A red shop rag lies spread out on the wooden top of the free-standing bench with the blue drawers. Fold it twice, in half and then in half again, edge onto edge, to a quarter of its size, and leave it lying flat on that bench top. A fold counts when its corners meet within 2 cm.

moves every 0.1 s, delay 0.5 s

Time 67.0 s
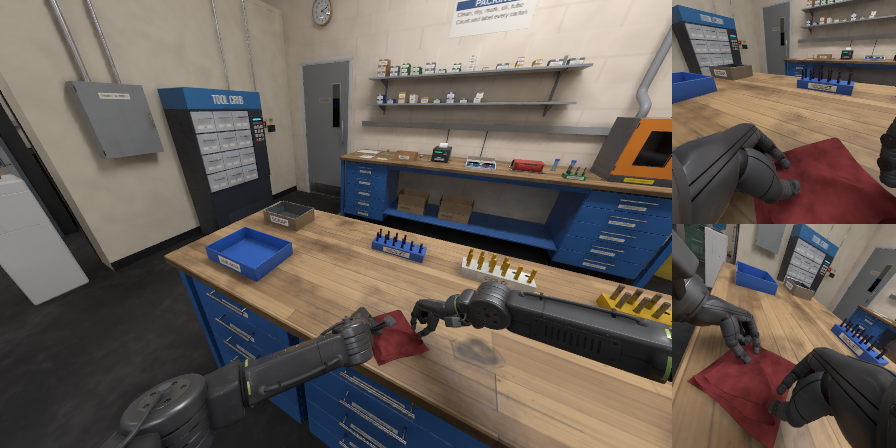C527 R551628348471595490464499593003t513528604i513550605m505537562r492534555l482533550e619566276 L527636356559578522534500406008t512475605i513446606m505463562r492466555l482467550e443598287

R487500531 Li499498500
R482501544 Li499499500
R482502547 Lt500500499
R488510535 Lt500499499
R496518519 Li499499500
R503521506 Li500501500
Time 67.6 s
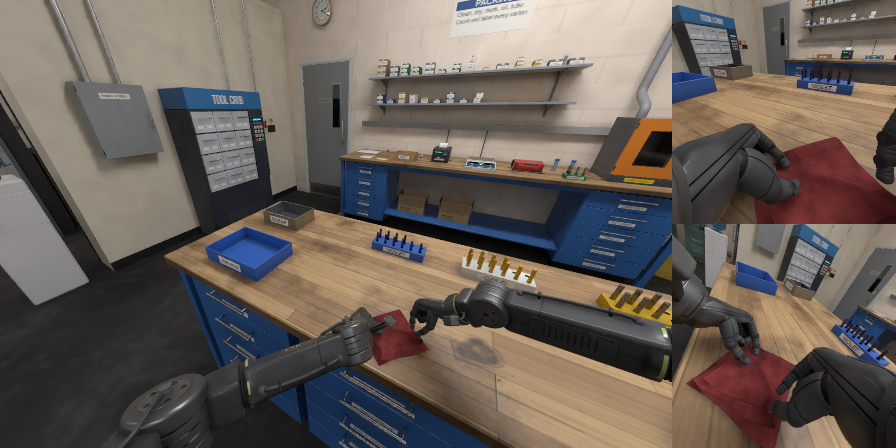C527 R550628350471595490464499593003t513528604i513550605m505537562r492534555l482533550e618569279 L527636356559578522534500406008t512475605i512446606m505463562r492466555l482467550e443598287

R506520499 Lt500492498i501508498m500500499r500500499l500500499
R504513497 Lt501486496i502515495m500500497r500500497l500500498
Lt502484495i503516494l501500498
Lt501490497i502509497m500500497l501500498
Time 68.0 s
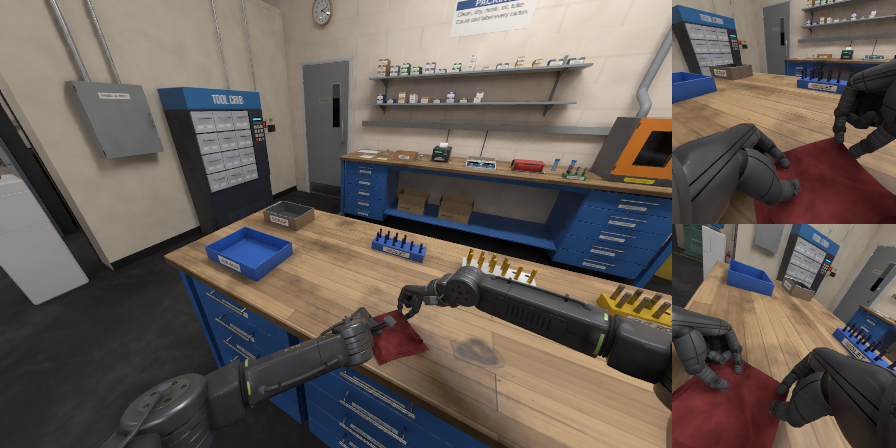C528 R545630363471595489464500593003t513528604i513550605m505537562r492534555l482533550e612576288 L527636356559578522534500406007t513475604i513446605m505463562r492466555l482467550e443598287

Ri500502500 Lt500496499i500502499m500500497r500500498l501499498
Lt500499500i500501500r500500498
Ri499502500 Lt499501501i499499501m500500497r500500498l500500498
Lt500502501i500498501r500500498l500500498
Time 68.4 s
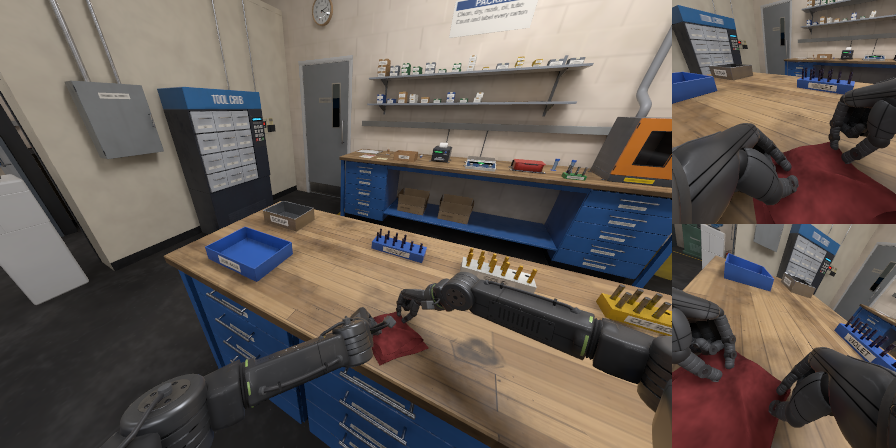C527 R546635364471595490464499593003t513528604i513550605m505537562r492534555l482533550e611578288 L527636356559578522534500406000t513466602i514457602m505463560r492466554l482467549e443598287

Ri499502501 Lm500500499r500499499
Lt500502501i500498501m500500501l500499500
L502495498t499503501i499498501m500500502r500499502l500500502
L506486498m500500503
L514481498r500500502l500501502e512489506
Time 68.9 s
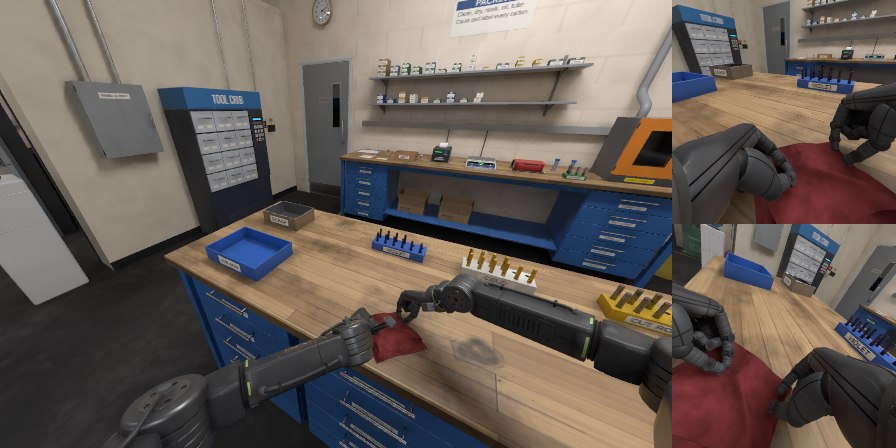C527 R547636363471595490464499593003t513528604i513550605m505537562r492534555l482533550e611578287 L527636356559578522534500406000t513466603i514455604m506463556r492466551l482467546e443598287

L524482497t499505501i499495501m500500502r500500502e522488506
L531489497t500505501m500500502l500500501
L535497496r500500502l500500501
L529507495t500502500i500498500m500500502l500500501
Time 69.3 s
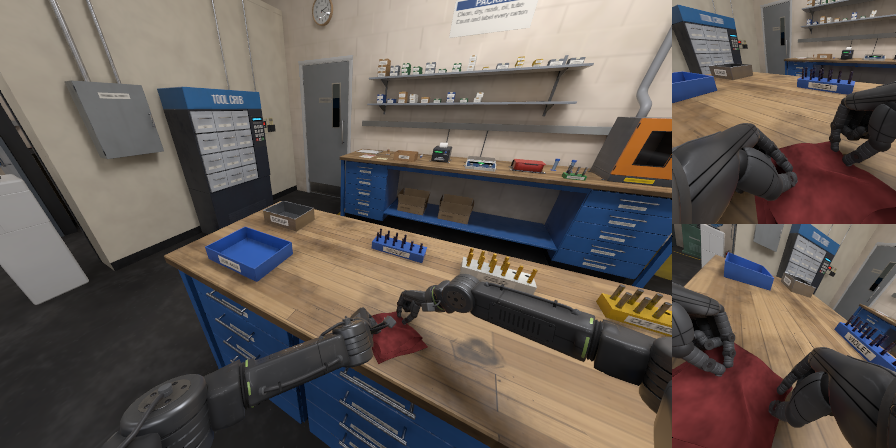C527 R547636363471595490464499593004t513528604i513551606m505537562r492534555l482533550e612578287 L527636356559578522534500406000t513468604i514453605m506463557r492465551l482466546e443597287

L517514494l500500501
L503515491r500500501l500500501
L493511488m500500501
L487506486r500501501l501500501
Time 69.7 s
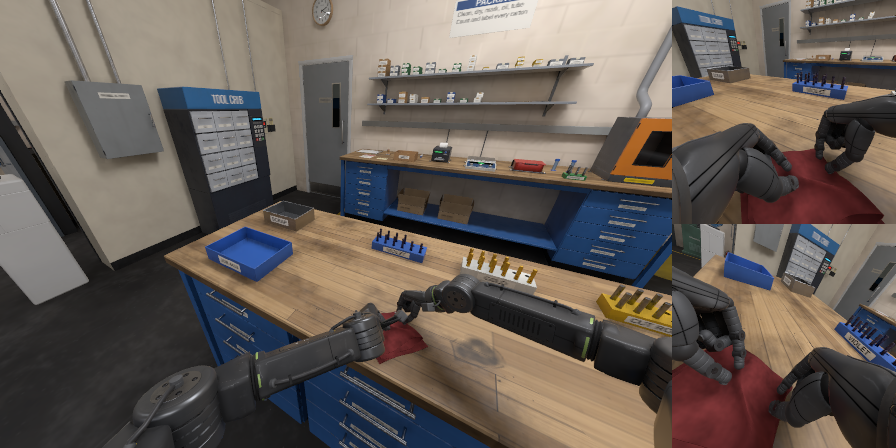C527 R547636363471595490464499593004t513528604i513551606m505537562r492534555l482533550e612578287 L535631355559578522534500406004t512473605i513449606m506463560r492465553l482467548e451595288

Ri500500499 L485502485e481504499
L484500484
L483500483
L483500483
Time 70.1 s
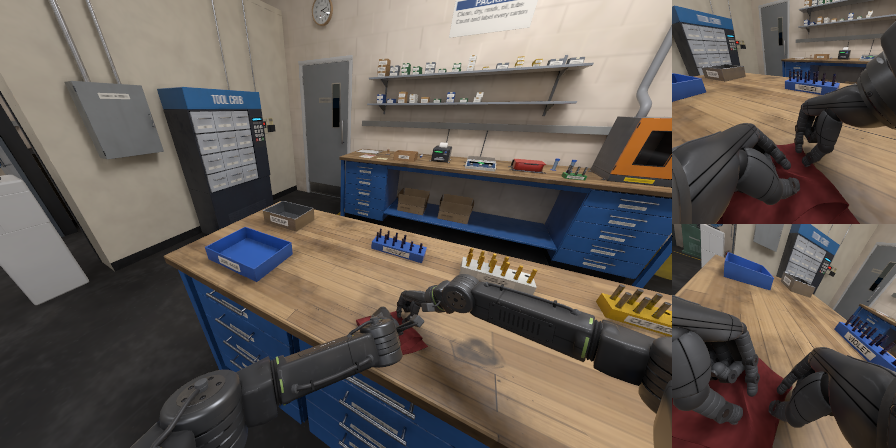C527 R546636363471595490464499593004t513528604i513551606m505537562r492534555l482533550e611578287 L540635353559578522534500406006t512474605i513448605m506463561r492466555l482467549e454597287

L483500483
Ri500501501 L486500486t499501500
Ri500500501
L496499495i499499500
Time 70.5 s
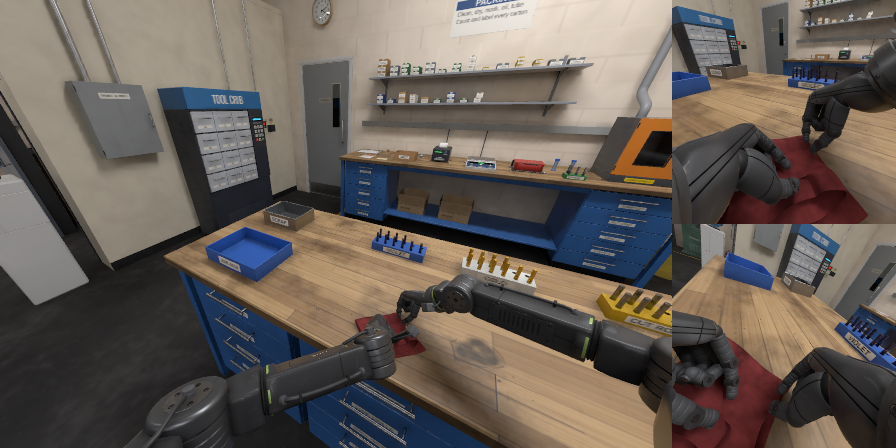C527 R546636363471595490464499593003t513528604i513550605m505537562r492534555l482533550e611578287 L536636349559578522534500406005t513473604i513448605m506463562r492466555l483467550e447599286

hold
Lt499502500
hold
hold
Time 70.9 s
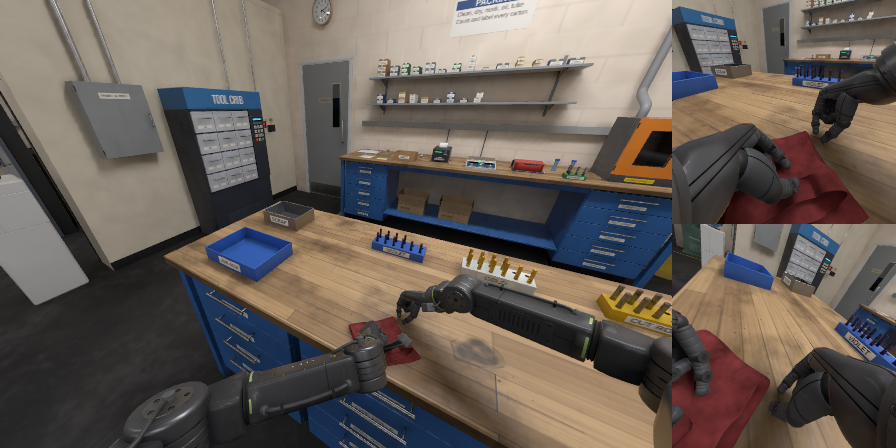C527 R547636363471595490464499593004t513528604i513552605m505537562r492534555l482533550e611578287 L531636344559578522535500406005t513473604i513448605m506463562r492466555l483467550e442601285

R500487498 L499500499
R502477498 L500500501t499501501
R505473494 L505501508
R507477490 L510500515
R509484487 L513500521e523491506
R510489486 L515500524t498500500
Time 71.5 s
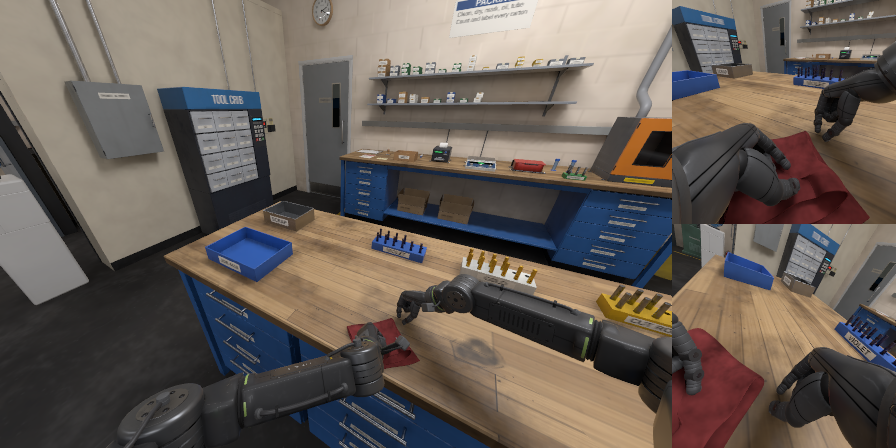C527 R546636363471595490464499593004t513528604i513551606m505537562r492534555l482533550e612578287 L530636344559578522534500406006t513474604i513447605m506463562r492466555l483467550e441601285

R510492486 L515500524
R509493487 L513500522
R506495490 L509500515
hold
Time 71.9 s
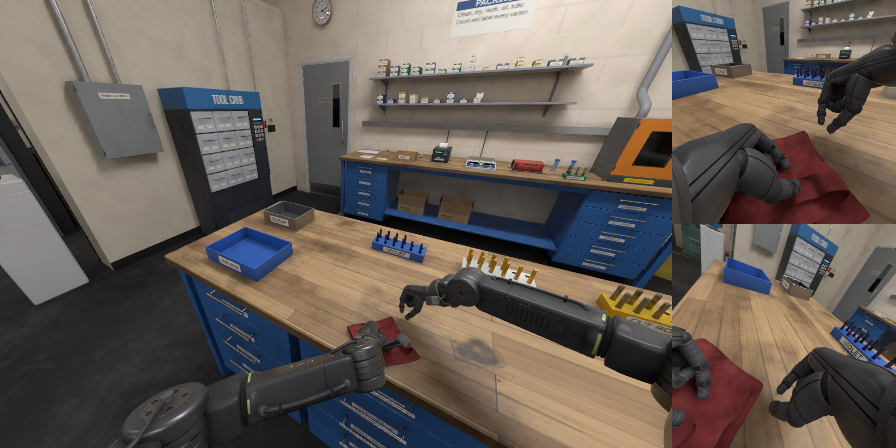C527 R548629362471595490464499593004t513528604i513551606m505537562r492534555l482533550e614574285 L532636347559578522534500406007t513475605i513448605m506463562r492466555l483467550e445600286

Lt498500499
hold
hold
Lt498499500
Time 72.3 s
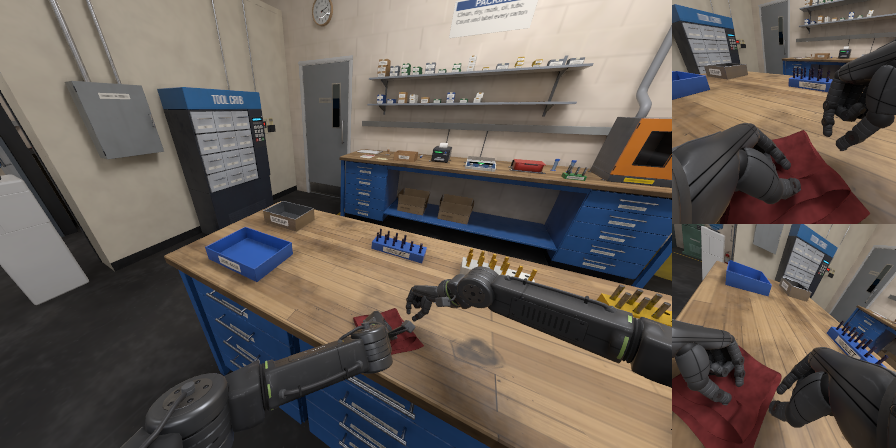C527 R551626358471595490464499593004t513528604i513551606m505537562r492534555l482533550e617570281 L537636355559578521534500406007t513475605i513448605m506463562r492466555l483467550e453597287

L499498500
L496490501
L490480504
L479478509t500499500
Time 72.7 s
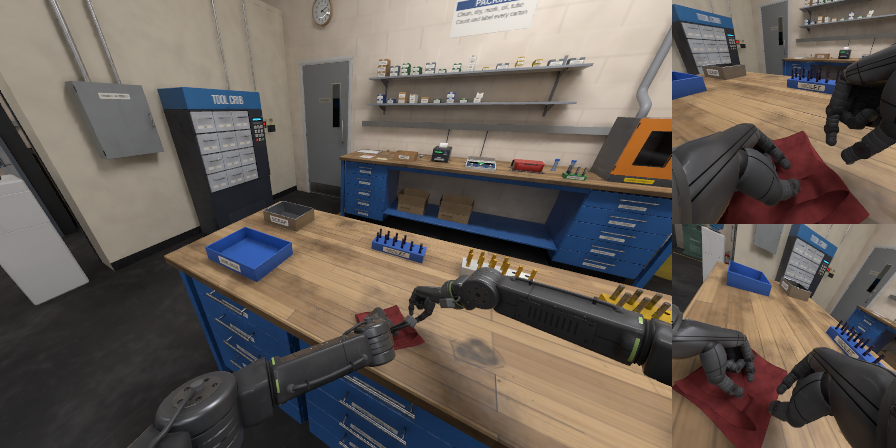C527 R552626357471595490464499593004t513528604i513551606m505537562r492534555l482533550e617570280 L538636356559578522534500406007t513475604i513447605m506463562r492466555l483467550e453597287

L469482514t501500500e476489506
L459487519e471489505
L456491521t501500500e470490504
L466493516
L480496509
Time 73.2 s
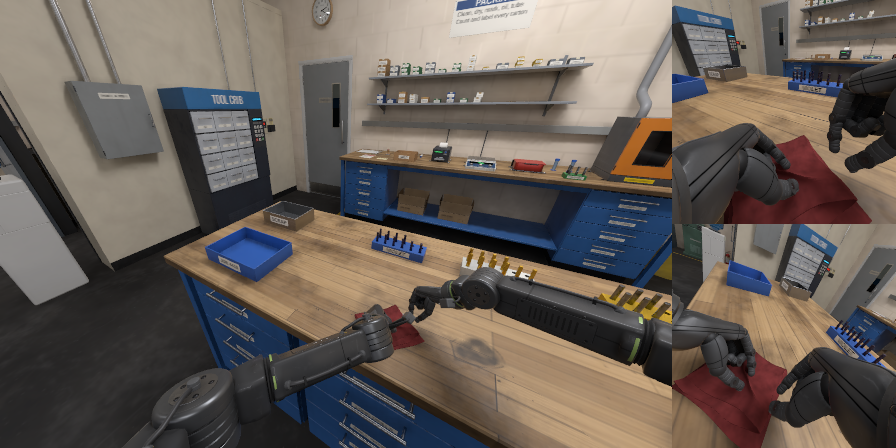C528 R552626357471595490464499593004t513528604i513551606m505537562r492534555l482533550e617570280 L535632357559578522535500406006t511474604i513447605m506463562r492466555l483467550e451595288

hold
hold
hold
hold
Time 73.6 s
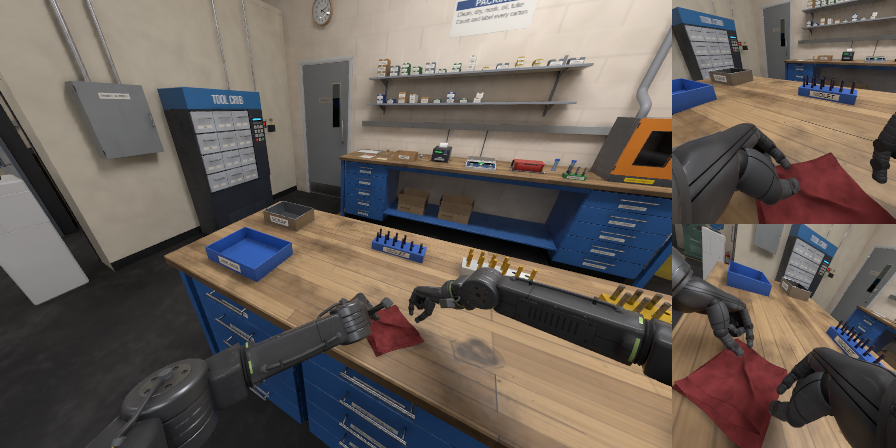C528 R552626357471595490464499593004t513528604i513551606m505537562r492534555l482533550e617570280 L523629364559578522535500406006t512474604i513447605m506463562r492466555l483467550e442592289

R499499499 L496507501
L495514502
L496518501
L498517497
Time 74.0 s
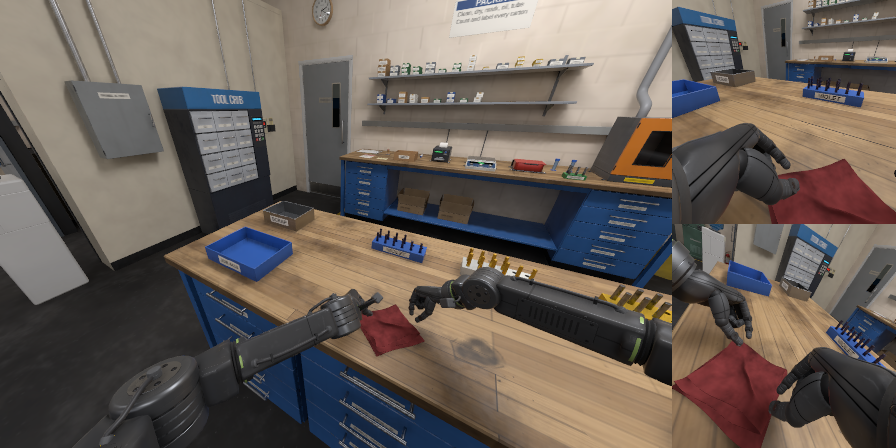C527 R552626357471595490464499593004t513528604i513551606m505537562r492534555l482533550e617570280 L521628365559578522534500406006t512474604i513447605m506463562r492466555l483467550e440591290

L500513493
L502508490
L502505491
L502504492
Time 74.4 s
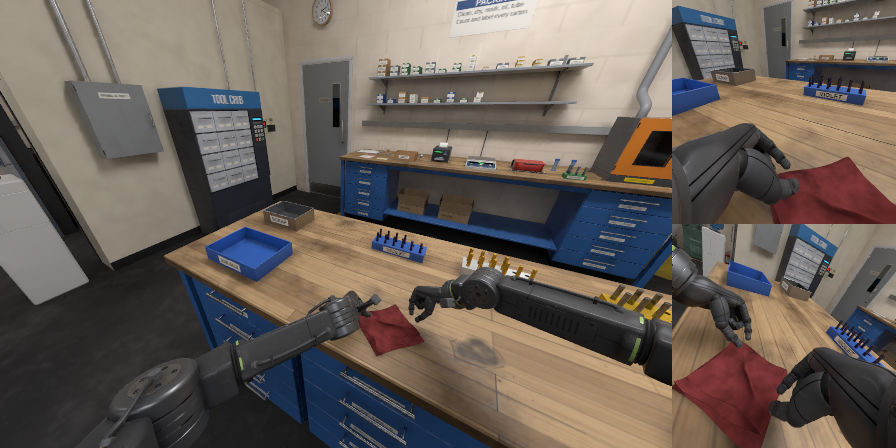C528 R552626357471595490464499593004t513528604i513551606m505537562r492534555l482533550e617570280 L520632365559578522534500406006t512474604i513447605m506463562r492466555l483467550e441593289

L501504495
Li500501500
Lt500501500
hold
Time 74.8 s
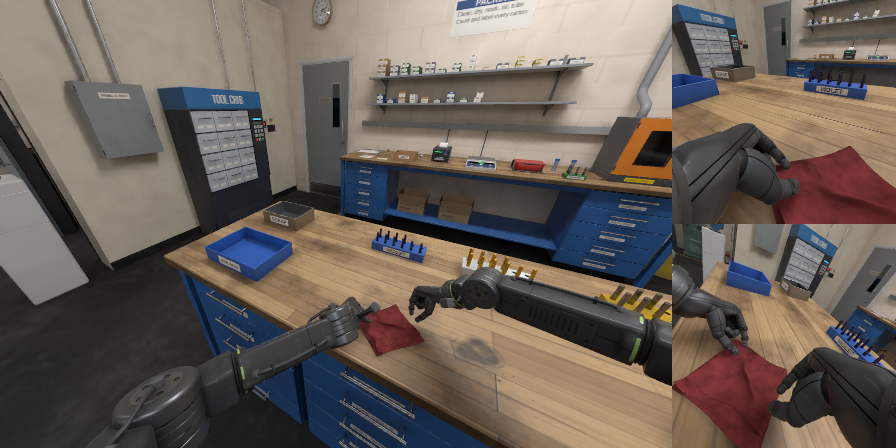C528 R552626357471595490464499593004t513528604i513551606m505537562r492534555l482533550e617570280 L521635363559578522534500406006t512474604i513447605m506463562r492466555l483467550e441595288

hold
R483500492504500503500
R466500485509500505500 Lt499502501
R452500478512500507500
R447501476513500508500 Lt498502501
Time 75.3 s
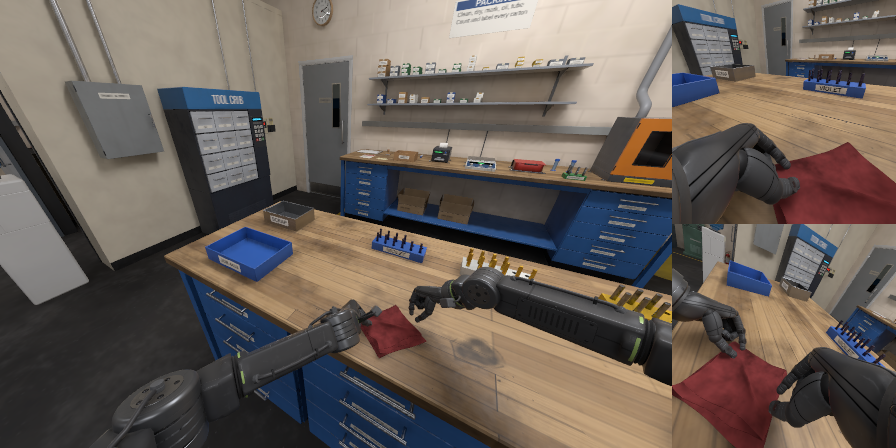C527 R552626357471595490464499593004t513528604i513551606m505537562r492534555l482533550e617570280 L521636363559577522534500406005t513473604i513447605m506463562r492466555l483467550e441596288

R449508476511499507500 Lt498501500
R456515480508499506500
R469522485
R482525490 Lt497502500
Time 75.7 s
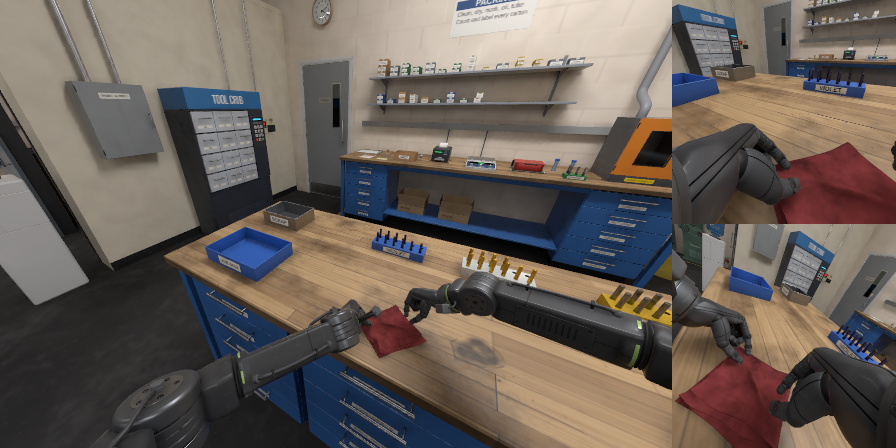C527 R544626354468595497465491593004t513528604i513551606m505537562r492534555l482533550e617571280 L521636363559577522534500406006t514474605i513448605m506463562r492466555l483467550e441596288

R493520491
R498512490
Li499499500
hold
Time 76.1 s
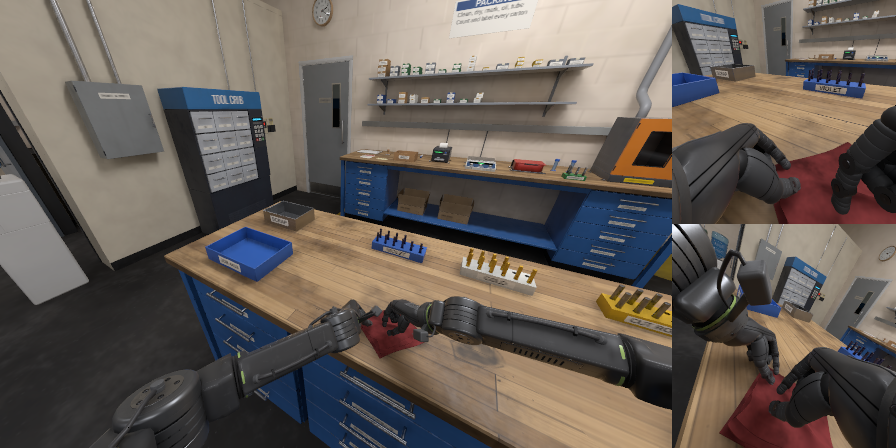C527 R530630348462592506465480591003t513528604i513551606m505537562r492534555l482533550e615577282 L521636363559577522534500406006t513474605i513448605m506463562r492466555l483467550e441596288

R500500497
hold
Lt497501500
hold
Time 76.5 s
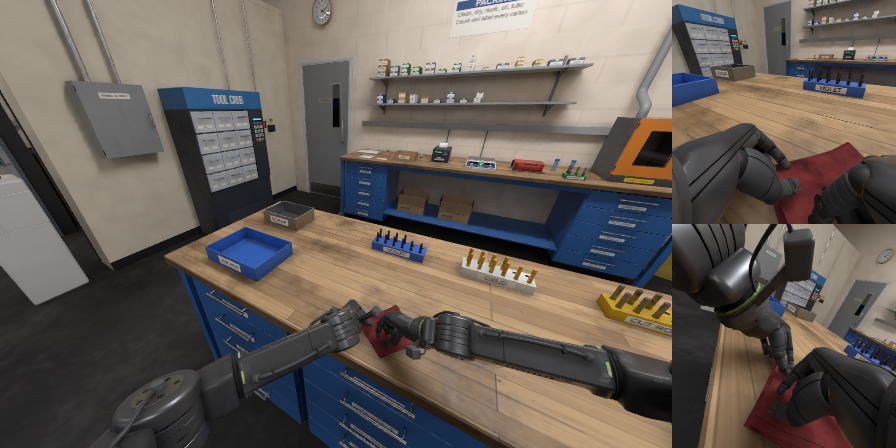C527 R528635346461592506465479591003t513528604i513551606m505537562r492534555l482533550e614579282 L521636363559577522534500406006t513474605i513448605m506463562r492466555l483467550e441596288

R500499499t500496501i500503500 L499500498t497504500i499497500
R500494499t500489501i500508500 L499492498t497511499i499490499
R500488498t500481500i500513500 L498483498t497518499i499483499e496490504
R502483499t499475499i499516500 L497475497t498525498i500479499e494487505
R506480501499500499500t500480499i500518500 L496472495t501518500i501484500e491486505
R513478505498500498500t500490500i500513500 L493472492t502508501i501492501e488488504
R519476508497500497500t500498500i500510499 L491474489
